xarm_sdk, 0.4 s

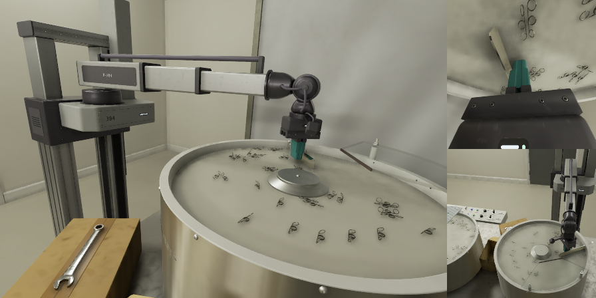R 820 78 270, 0 0 -100, -80 -60 0, 0. Camera 947 -577 463, -47 83 -29, 86 50 5
arm.set_servo_cartesian([820.2, 77.6, 269.7, 179.8, -0.2, -53.5])
arm.set_gripper_position(0)

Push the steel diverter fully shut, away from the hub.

arm.set_servo_cartesian([829.7, 85.2, 269.7, 179.8, -0.2, -53.0])
arm.set_gripper_position(2)
